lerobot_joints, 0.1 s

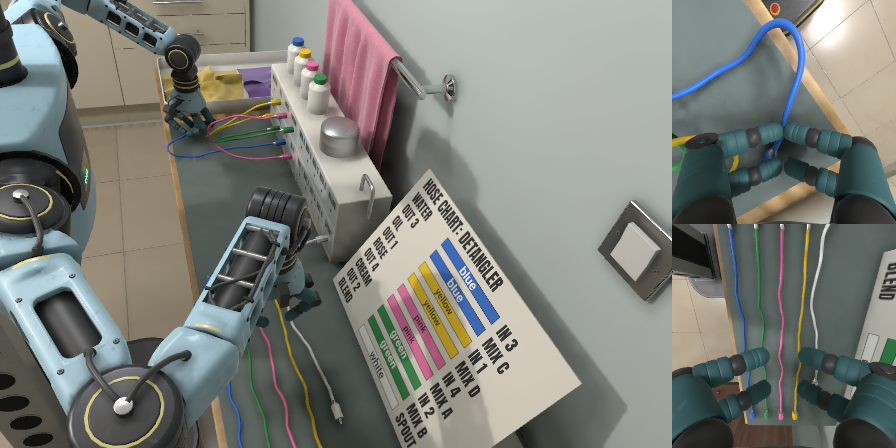R joints 76 76 -78 131 86 -91 55, 363 -261 907, 0 0 -100, 100 0 0, 24, tips 19 -20 109, 19 20 109, -19 20 109, -19 -20 109. L joints 35 98 -62 121 83 -64 -14, 326 413 800, -1 -1 -100, -76 65 0, 0, tips 19 6 111, 19 -8 110, -19 -9 107, -19 8 107. Torso joints 653. Base. Camera 224 -723 1590, 31 65 -69, 93 -34 10
{"right_j1.pos": 76.0, "right_j2.pos": 75.6, "right_j3.pos": -78.0, "right_j4.pos": 131.2, "right_j5.pos": 86.2, "right_j6.pos": -91.1, "right_j7.pos": 55.3, "right_grip.pos": 22, "right_thumb_x.pos": 18.6, "right_thumb_y.pos": -20.0, "right_thumb_z.pos": 109.0, "right_index_x.pos": 18.6, "right_index_y.pos": 20.3, "right_index_z.pos": 109.3, "right_middle_x.pos": -18.6, "right_middle_y.pos": 20.3, "right_middle_z.pos": 108.9, "right_ring_x.pos": -18.6, "right_ring_y.pos": -20.3, "right_ring_z.pos": 109.3, "left_j1.pos": 34.6, "left_j2.pos": 98.2, "left_j3.pos": -61.7, "left_j4.pos": 120.8, "left_j5.pos": 82.9, "left_j6.pos": -63.8, "left_j7.pos": -14.3, "left_grip.pos": 0, "left_thumb_x.pos": 18.6, "left_thumb_y.pos": 6.3, "left_thumb_z.pos": 110.6, "left_index_x.pos": 18.6, "left_index_y.pos": -8.4, "left_index_z.pos": 110.4, "left_middle_x.pos": -18.6, "left_middle_y.pos": -9.0, "left_middle_z.pos": 106.9, "left_ring_x.pos": -18.6, "left_ring_y.pos": 8.0, "left_ring_z.pos": 107.1, "t1.pos": 652.9, "forward.pos": 0.0, "left.pos": 0.0, "turn_left.pos": 0.0}

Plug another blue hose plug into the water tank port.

{"right_j1.pos": 76.0, "right_j2.pos": 75.6, "right_j3.pos": -78.0, "right_j4.pos": 131.3, "right_j5.pos": 86.2, "right_j6.pos": -91.1, "right_j7.pos": 55.3, "right_grip.pos": 22, "right_thumb_x.pos": 18.6, "right_thumb_y.pos": -20.4, "right_thumb_z.pos": 109.0, "right_index_x.pos": 18.6, "right_index_y.pos": 20.8, "right_index_z.pos": 108.8, "right_middle_x.pos": -18.6, "right_middle_y.pos": 20.6, "right_middle_z.pos": 108.8, "right_ring_x.pos": -18.6, "right_ring_y.pos": -20.9, "right_ring_z.pos": 108.6, "left_j1.pos": 34.6, "left_j2.pos": 98.2, "left_j3.pos": -61.8, "left_j4.pos": 120.8, "left_j5.pos": 82.7, "left_j6.pos": -63.8, "left_j7.pos": -14.1, "left_grip.pos": 0, "left_thumb_x.pos": 18.6, "left_thumb_y.pos": 2.5, "left_thumb_z.pos": 108.2, "left_index_x.pos": 18.6, "left_index_y.pos": -3.2, "left_index_z.pos": 107.1, "left_middle_x.pos": -18.6, "left_middle_y.pos": -8.5, "left_middle_z.pos": 107.4, "left_ring_x.pos": -18.6, "left_ring_y.pos": 8.1, "left_ring_z.pos": 107.0, "t1.pos": 652.9, "forward.pos": 0.1, "left.pos": 0.0, "turn_left.pos": 0.0}
